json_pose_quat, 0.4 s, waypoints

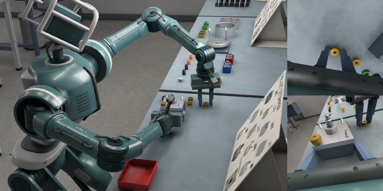R 398 143 26, -4 95 -29, 100 4 0, 84. L 509 262 17, 0 0 -100, -95 -30 0, 30. Base. Camera 796 -1417 943, -27 84 -46, 96 27 -7
{"right": {"position": [0.398, 0.143, 0.026], "rotation": [0.429, -0.557, -0.581, -0.411], "gripper": 0.084}, "left": {"position": [0.509, 0.262, 0.017], "rotation": [0.000, -0.807, 0.590, -0.001], "gripper": 0.030}, "base": [0.000, 0.000, 0.000]}

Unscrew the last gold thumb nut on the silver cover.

{"right": {"position": [0.397, 0.143, 0.026], "rotation": [0.430, -0.557, -0.579, -0.413], "gripper": 0.074}, "left": {"position": [0.510, 0.263, 0.023]}}
